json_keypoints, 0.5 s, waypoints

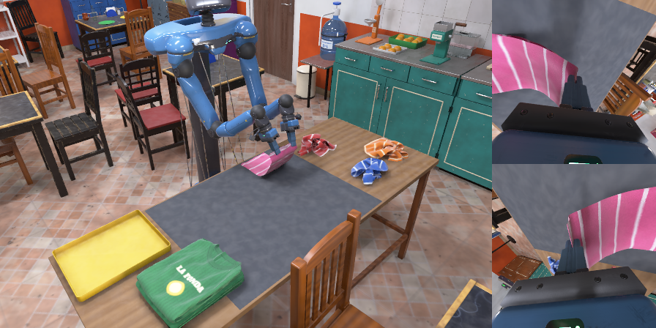R 620 -46 981, 43 18 -89, -90 0 -43, 2. L 620 68 981, 43 -17 -88, 90 0 44, 2. Base. Camera 1763 -1156 1981, -65 52 -56, 64 77 -3
{"right": {"points": [568.6, -67.0, 1087.6, 629.9, -45.8, 986.0, 609.9, -45.8, 976.3]}, "left": {"points": [568.3, 88.2, 1086.8, 630.4, 67.6, 985.6, 610.4, 67.6, 975.8]}, "base": [0.0, 0.0, 0.000]}

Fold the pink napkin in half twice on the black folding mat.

{"right": {"points": [567.2, -66.9, 1088.5, 627.6, -45.9, 986.4, 609.6, -45.8, 977.7]}, "left": {"points": [566.8, 88.3, 1087.6, 628.3, 67.6, 986.1, 610.0, 67.6, 977.1]}, "base": [2.7, -0.1, 0.000]}
